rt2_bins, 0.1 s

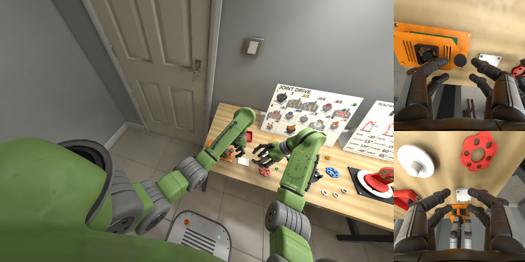R 517 -161 61, -1 46 -89, -100 -3 0, 31, tips 19 -24 147, 18 24 146, -18 23 146, -18 -23 147. L 502 -26 64, -8 -1 -100, 13 -99 0, 42, tips 19 29 146, 18 -29 146, -18 -29 147, -18 29 147. Base. Camera 105 25 699, 58 22 -79, 35 -94 0

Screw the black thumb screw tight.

0 128 128 128 128 128 128 192 128 128 128 128 128 128 128 128 128 128 128 128 128 128 131 128 128 128 170 128 128 128 128 128 128 128 128 128 128 128 128 128 128 128
